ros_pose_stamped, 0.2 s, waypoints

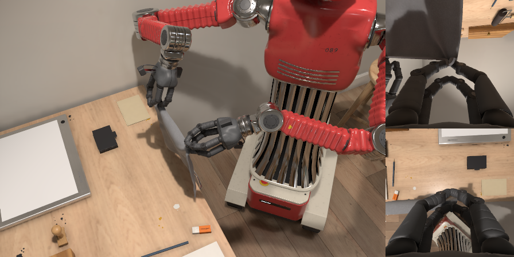R 453 -430 895, 27 -26 -93, -71 -70 -1, 0, tips 18 -3 147, 18 6 148, -18 12 148, -18 -4 147. L 583 -257 902, 46 -83 -31, 87 49 0, 1, tips 19 7 147, 18 -10 146, -18 -5 146, -18 5 146. Camera 1215 30 1793, -59 -26 -76, -35 93 -4
right_pose: {position: {x: 0.4530, y: -0.4297, z: 0.8953}, orientation: {x: 0.905, y: -0.381, z: 0.179, w: 0.068}}
right_gripper: {position: 0.0000}
right_thumb: {thumb_x: 0.0184, thumb_y: -0.0030, thumb_z: 0.1472}
right_index: {index_x: 0.0184, index_y: 0.0059, index_z: 0.1484}
right_middle: {middle_x: -0.0184, middle_y: 0.0122, middle_z: 0.1477}
right_ring: {ring_x: -0.0184, ring_y: -0.0042, ring_z: 0.1472}
left_pose: {position: {x: 0.5828, y: -0.2570, z: 0.9020}, orientation: {x: 0.410, y: 0.699, z: -0.297, w: 0.505}}
left_gripper: {position: 0.0010}
left_thumb: {thumb_x: 0.0188, thumb_y: 0.0071, thumb_z: 0.1472}
left_index: {index_x: 0.0184, index_y: -0.0099, index_z: 0.1464}
left_middle: {middle_x: -0.0184, middle_y: -0.0046, middle_z: 0.1465}
left_ring: {ring_x: -0.0184, ring_y: 0.0046, ring_z: 0.1464}

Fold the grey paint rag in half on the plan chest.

right_pose: {position: {x: 0.4715, y: -0.4503, z: 0.8737}, orientation: {x: 0.904, y: -0.380, z: 0.182, w: 0.074}}
right_thumb: {thumb_x: 0.0184, thumb_y: 0.0271, thumb_z: 0.1267}
right_index: {index_x: 0.0184, index_y: -0.0382, index_z: 0.1145}
right_middle: {middle_x: -0.0184, middle_y: -0.0300, middle_z: 0.1183}
right_ring: {ring_x: -0.0184, ring_y: 0.0368, ring_z: 0.1158}
left_pose: {position: {x: 0.6033, y: -0.2750, z: 0.8802}, orientation: {x: 0.410, y: 0.698, z: -0.296, w: 0.508}}
left_gripper: {position: 0.0000}
left_thumb: {thumb_x: 0.0185, thumb_y: -0.0230, thumb_z: 0.1275}
left_index: {index_x: 0.0184, index_y: 0.0306, index_z: 0.1187}
left_middle: {middle_x: -0.0184, middle_y: 0.0337, middle_z: 0.1171}
left_ring: {ring_x: -0.0184, ring_y: -0.0337, ring_z: 0.1171}
